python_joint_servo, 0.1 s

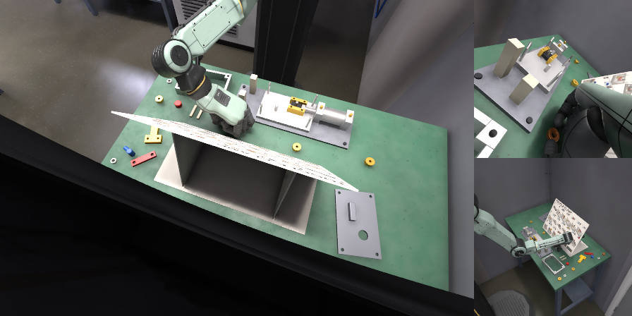R joints 15 22 70 38 -99 -104, 587 -5 818, 7 3 -100, -4 100 3, 13, tips 23 34 129, 23 78 130, 8 52 90, -13 49 80. Torso joints 713. Base. Camera 918 136 1405, -37 -14 -92, -33 94 -1
arm.servo_j([0.254, 0.390, 1.228, 0.671, -1.734, -1.814])
arm.gripper.move(0.013)
arm.move_thumb(0.023, 0.034, 0.129)
arm.move_index(0.023, 0.078, 0.130)
arm.move_middle(0.008, 0.052, 0.090)
arm.move_ring(-0.013, 0.049, 0.080)
torso.move(0.713)
base.move(0.000, 0.000, 0.000)

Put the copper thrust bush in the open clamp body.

arm.gripper.move(0.009)
arm.move_thumb(0.022, 0.035, 0.129)
arm.move_index(0.024, 0.073, 0.130)
